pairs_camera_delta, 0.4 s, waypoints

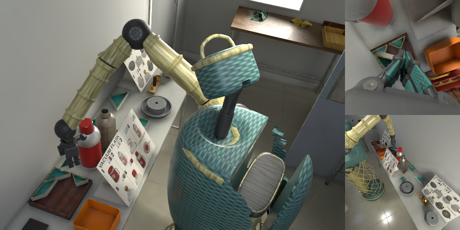R -458 220 1398, -9 71 70, 50 64 -58, 2. Base. Camera 1388, 9 -72 -69

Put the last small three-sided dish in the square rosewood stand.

position x=-89 y=+102 z=+46 rotation rx=-0.3 ry=+2.0 rz=+3.1 grip=-2
